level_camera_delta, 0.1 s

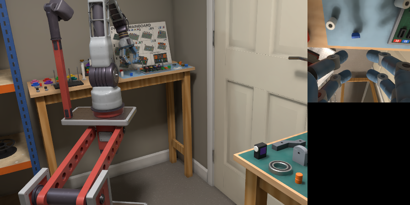R -157 330 1790, 22 96 -18, 84 -9 54, 28, tips 19 -24 146, 18 20 146, -18 21 147, -18 -21 146. Base. Camera 1272, -2 32 95, 100 6 0

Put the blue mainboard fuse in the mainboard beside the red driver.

R500511500500500500501t500501499i500501500m500501500r500499500 B500500500
